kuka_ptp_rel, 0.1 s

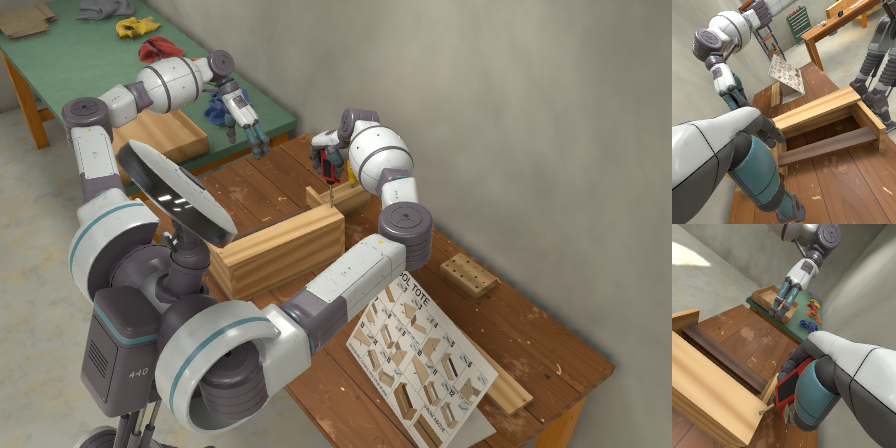R joints 116 -3 -91 64 109 -54 -30, 734 358 311, 3 4 -100, -1 100 4, 32, tips 2 31 150, 31 78 153, 8 89 154. L joints 134 77 -113 73 133 -87 -89, 627 624 311, -1 -1 -100, -14 99 -1, 103, tips 21 4 153, 30 -119 155, 6 -120 154. Torso joints 468. Base. Camera -249 -894 1500, 47 58 -66, 77 -64 -1

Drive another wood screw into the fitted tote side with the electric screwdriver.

R: GRIP(17.1)
L: PTP_REL {A1 0.03, A2 0.04, A3 0.01, A4 0.06, A5 -0.02, A6 0.00, A7 0.03}
L: GRIP(103.5)
